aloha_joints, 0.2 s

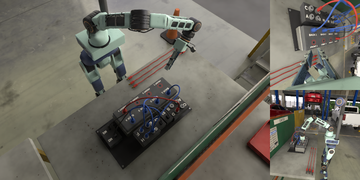R joints -12 61 56 82 114 -102 -114, 469 231 240, 8 -62 -78, 18 -76 62, 24. Torso joints 452. Base. Camera 881 -370 1161, -39 31 -87, 63 78 -1
[-0.203, 1.059, 0.978, 1.435, 1.986, -1.776, -1.993, 0.18, 0.452, 0.000, 0.000, 0.000]

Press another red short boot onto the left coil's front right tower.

[-0.190, 1.035, 0.959, 1.508, 2.023, -1.752, -2.110, 0.18, 0.452, 0.000, 0.000, 0.000]
